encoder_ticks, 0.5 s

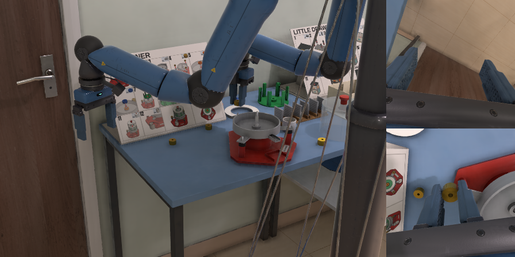R joints -10 -2 106 0 -104 -86, 416 -156 112, 0 0 -100, -99 -10 0, 24. L joints 23 18 92 0 -110 -23, 499 397 177, 0 0 -100, 0 100 0, 94. Torso joints 796. Base. Camera -515 1176 749, 59 -69 -42, -76 -65 -1
1932,2024,3254,2046,869,1071,24,2314,2250,3100,2048,794,1782,94,796,0,0,2048

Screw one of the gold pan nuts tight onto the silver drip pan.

1894,1830,3479,2047,840,555,0,2314,2249,3102,2048,793,1782,94,796,0,0,2048
